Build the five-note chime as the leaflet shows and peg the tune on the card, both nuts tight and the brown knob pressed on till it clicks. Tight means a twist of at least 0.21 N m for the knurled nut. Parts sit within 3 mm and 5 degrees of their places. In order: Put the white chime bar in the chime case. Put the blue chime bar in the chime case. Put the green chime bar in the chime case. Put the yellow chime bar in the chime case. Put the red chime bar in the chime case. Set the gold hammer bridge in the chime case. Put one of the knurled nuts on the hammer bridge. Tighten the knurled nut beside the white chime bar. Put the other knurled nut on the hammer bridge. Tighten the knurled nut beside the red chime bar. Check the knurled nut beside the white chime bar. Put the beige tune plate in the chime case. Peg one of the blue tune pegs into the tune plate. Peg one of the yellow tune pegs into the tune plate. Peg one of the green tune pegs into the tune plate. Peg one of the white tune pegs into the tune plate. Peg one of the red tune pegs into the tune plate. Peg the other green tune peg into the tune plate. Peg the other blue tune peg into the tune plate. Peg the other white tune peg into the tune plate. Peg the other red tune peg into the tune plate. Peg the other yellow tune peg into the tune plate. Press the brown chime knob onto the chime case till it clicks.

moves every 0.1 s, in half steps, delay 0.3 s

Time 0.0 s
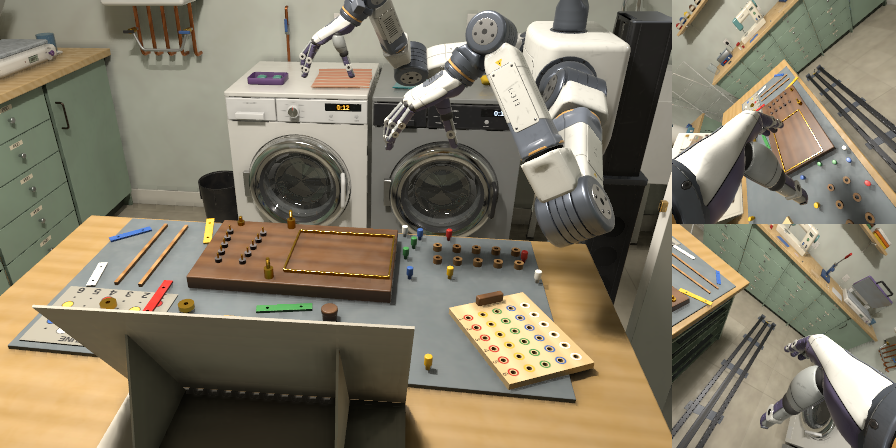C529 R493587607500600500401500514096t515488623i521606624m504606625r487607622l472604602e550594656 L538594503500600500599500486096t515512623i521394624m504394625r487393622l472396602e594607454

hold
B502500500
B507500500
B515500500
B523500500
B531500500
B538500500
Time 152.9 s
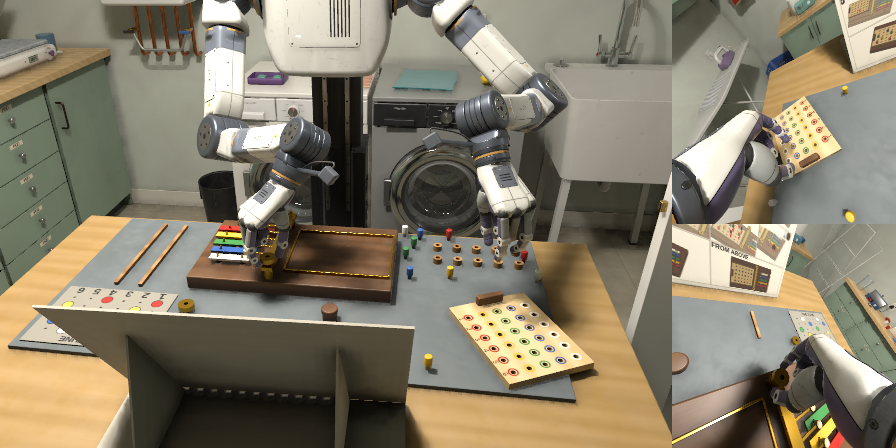C529 R466638474500600500419501442019t514523624i516570626m507544571r490541564l479541557e435610552 L565625459500600501470500595012t511474624i521428625m506466578r488433621l482467568e606591549

Rt503510500i498491499
Rt508511499i494489498
Rt509507500
Ri495493498
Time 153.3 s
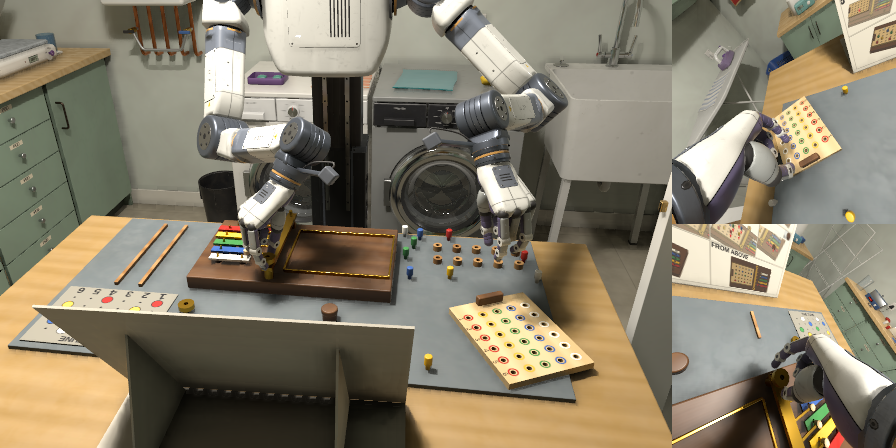C529 R466638474500600500419501442009t497530624i532563625m507544571r490541564l479541557e435610552 L565625459500600501470500595012t511474624i521428625m506466578r488433621l482467568e606591549

Rt509505499
Rt510505499i494494497
Rt511505498i493494497
Rt512506498i492494497
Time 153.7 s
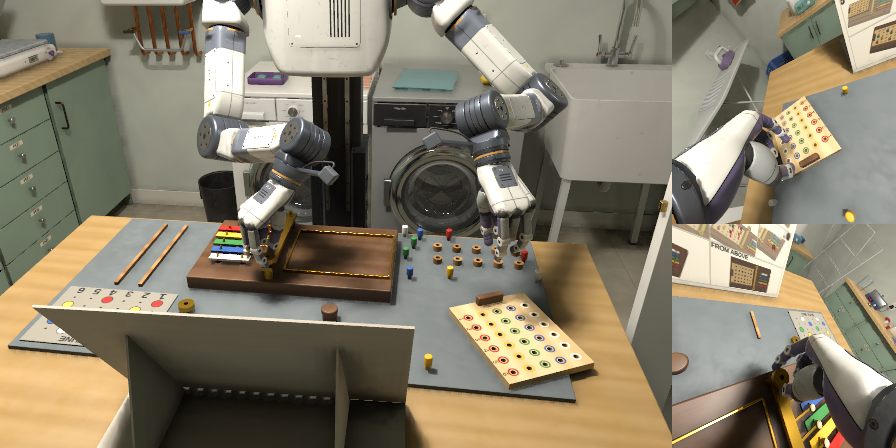C529 R466638474500600500419501442004t501533625i529560626m507544571r490541564l479541557e435610552 L565625459500600501470500595012t511474624i521428625m506466578r488433621l482467568e606591549

Rt512507498i493493497
Rt512508498i494492497
Ri496491497
Rt505500500i496500500
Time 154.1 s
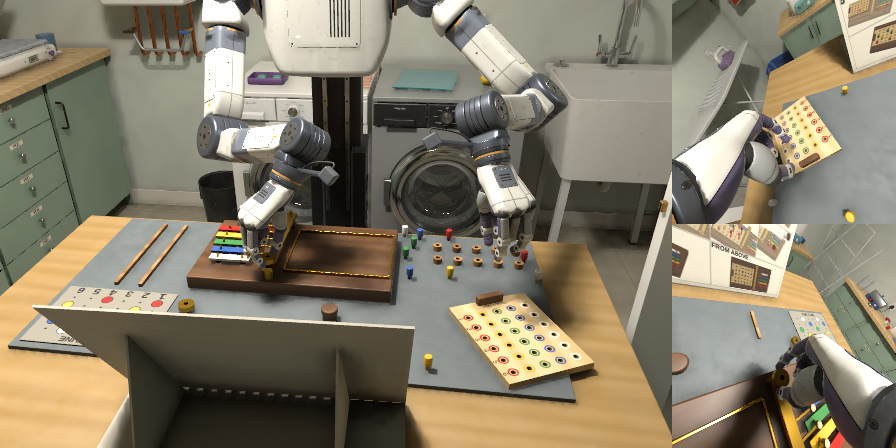C529 R466638474500600500419501442010t505529624i523564626m507544571r490541564l479541557e435610552 L565625459500600501470499595012t511474624i521428625m506466578r488433621l482467568e606591549

Rt502497500i498503500
Rt501495500i499504500
Rt498496500i503503500
Rt492499500i509501500
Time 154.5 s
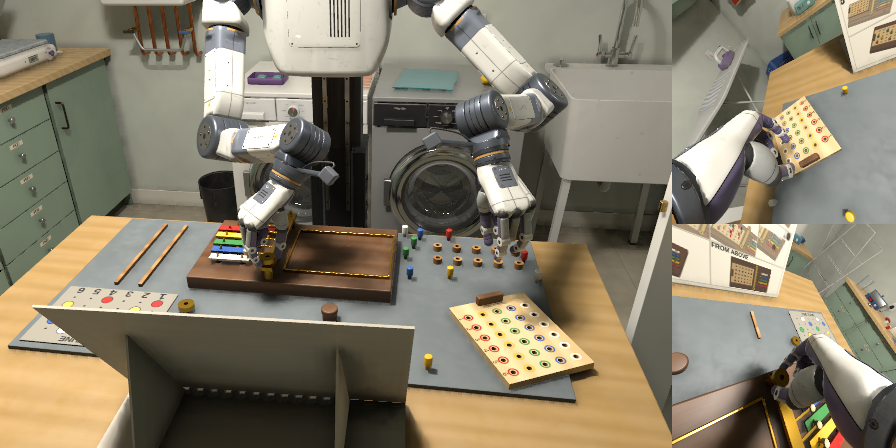C529 R466638474500600500419501442014t514526625i515567626m507544571r490541564l479541557e435610552 L565625459500600501470500595012t511474624i521428625m506466578r488433621l482467568e606591549

Rt486504500i514496500
Rt485508500i514493500
Rt490509499i508492499
Rt499510499i501491499
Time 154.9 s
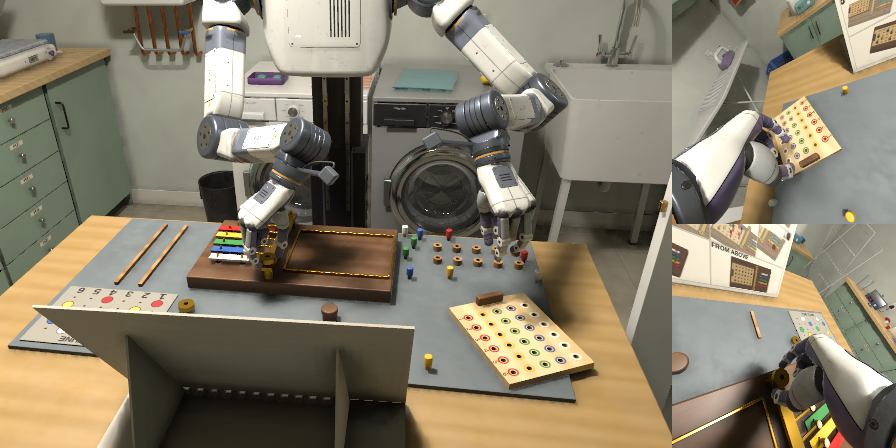C529 R466638474500600500419501442019t510523625i521570626m507544571r490541564l479541557e435610552 L565625459500600501470500595012t511474624i521428625m506466578r488433621l482467568e606591549

Rt506511499i495490498
Rt509510499i494490498
Rt509506500i495493498
Rt509505500i495494498
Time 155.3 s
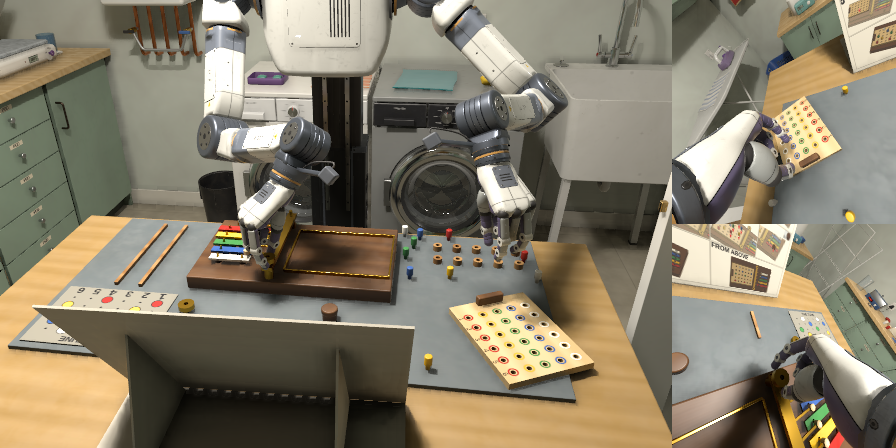C529 R466638474500600500419501442004t499533624i531560625m507544571r490541564l479541557e435610552 L565625459500600501470500595012t511474624i521428625m506466578r488433621l482467568e606591549

Rt509505499i494494497
Rt511505499i494494497
Rt512505498i493494497
Rt512506498i493494497
Rt512507498i493493498
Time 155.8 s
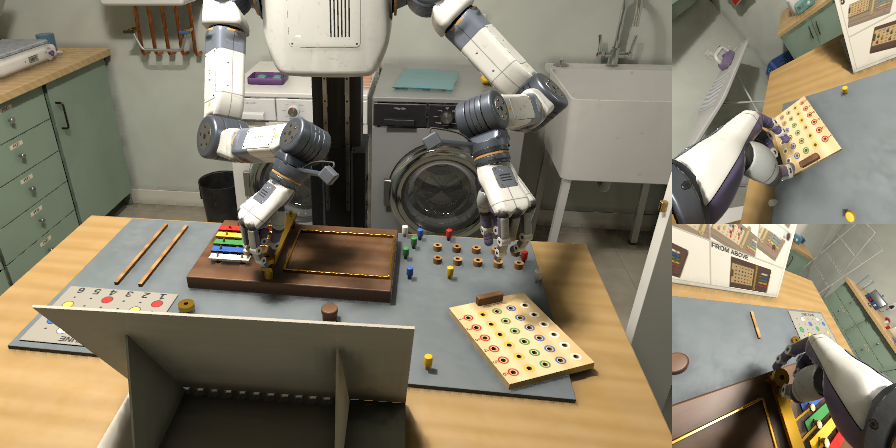C529 R466638474500600500419501442005t502533625i528561626m507544571r490541564l479541557e435610552 L565625459500600501470500595012t511474624i521428625m506466578r488433621l482467568e606591549

Rt510509498i494491498
Rt508510498
Rt503498500i497501500
Rt502495499i500504499
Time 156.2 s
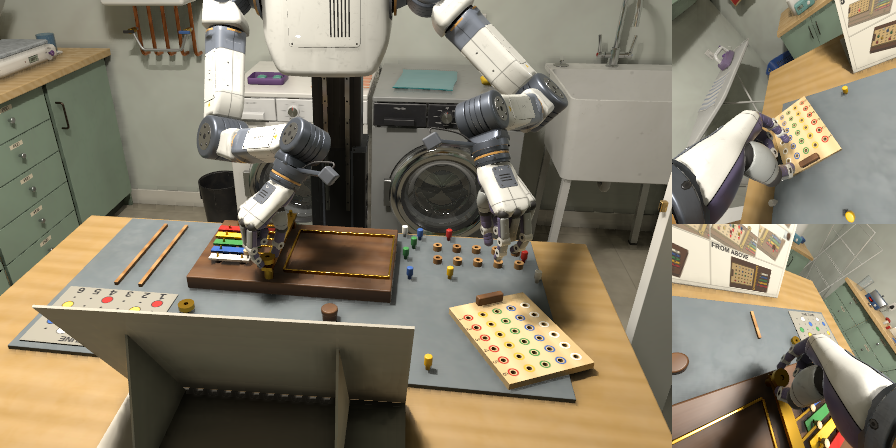C529 R466638474500600500419501442011t508528624i521565626m507544571r490541564l479541557e435610552 L565625459500600501470500595012t511474624i521428625m506466578r488433621l482467568e606591549

Rt500495499i501504499
Rt494498500i506502500
Rt488502500i512498500
Rt484507500i515494500
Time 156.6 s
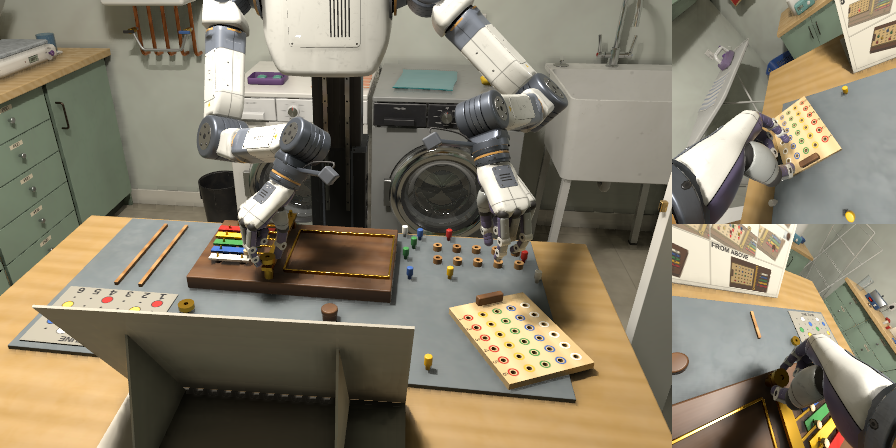C529 R466638474500600500419501442016t515525625i515568626m507544571r490541564l479541557e435610552 L565625459500600501470500595012t511474624i521428625m506466578r488433621l482467568e606591549

Rt488509500i511492500
Rt496509500i504492499
Rt504510500i497490499
Rt508510499i494490497
